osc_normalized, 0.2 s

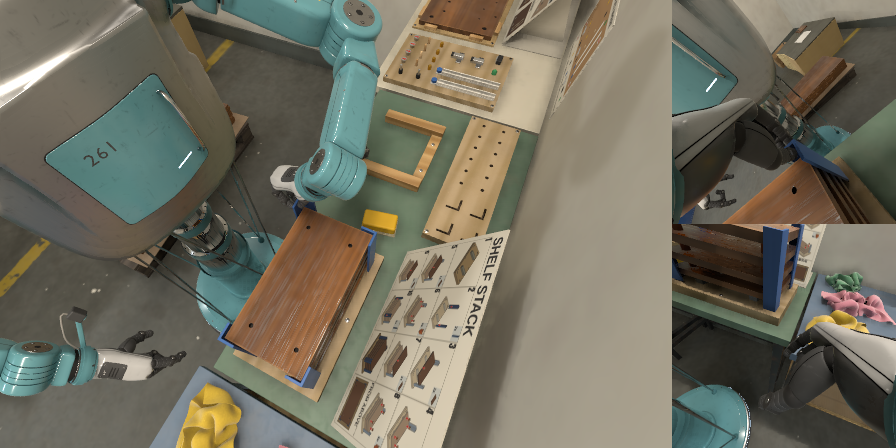R 217 -251 54, -20 46 -87, 98 13 -15, 49, tips 15 4 124, 15 92 126, 6 43 72. L 308 138 207, -4 -2 -100, 99 14 -4, 1, tips 15 -38 124, 21 -54 125, 4 -54 126. Base. Camera 615 -79 808, -31 33 -89, 80 59 -6

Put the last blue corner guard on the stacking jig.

[0.000, 0.000, 0.000, 0.000, 0.000, 0.000, -0.01, 0.000, 0.000, 0.000, 0.000, 0.000, 0.000, 0.000, 0.000, 0.000, 0.002, -0.002, -0.001, 0.000, 0.000, 0.000, 1.00, 0.000, 0.000, 0.000, 0.000, 0.000, 0.000, 0.000, 0.000, 0.000, 0.000, 0.000, 0.000]
